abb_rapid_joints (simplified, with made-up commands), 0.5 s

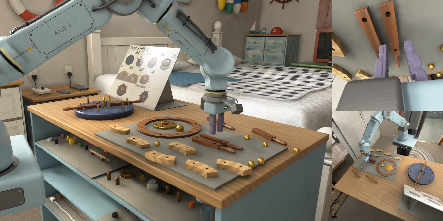R joints 14 51 4 78 -20 59 -126, 663 -122 52, 0 0 -100, 98 20 -1, 26. Torso joints 505. Base. Camera 95 -767 332, 51 82 -25, 85 -53 1
MoveAbsJ [13.5,51.4,3.9,78.1,-20.3,59.5,-126.0], v10, fine, tool0;
g_MoveTo 25.9;
Set_torso [505.2];
Set_base [0.0,0.0,0.0];

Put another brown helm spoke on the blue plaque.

MoveAbsJ [13.5,52.9,4.0,78.9,-19.8,56.7,-124.9], v50, fine, tool0;
Set_base [0.1,0.0,0.0];
